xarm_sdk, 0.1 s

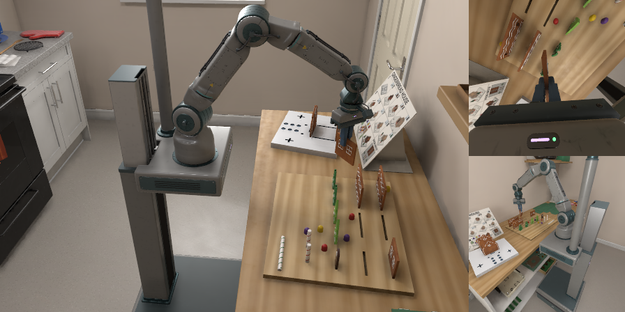R 578 -14 237, 0 0 -100, -83 -56 0, 6. Base. Camera 359 -1272 984, -10 83 -55, 99 11 -1
arm.set_servo_cartesian([578.4, -13.7, 237.2, 179.8, -0.1, -56.1])
arm.set_gripper_position(47)
base.move(0.0, 0.0, 0.0)

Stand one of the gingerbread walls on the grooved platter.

arm.set_servo_cartesian([573.7, 32.1, 236.1, 180.0, -0.1, -51.2])
arm.set_gripper_position(30)
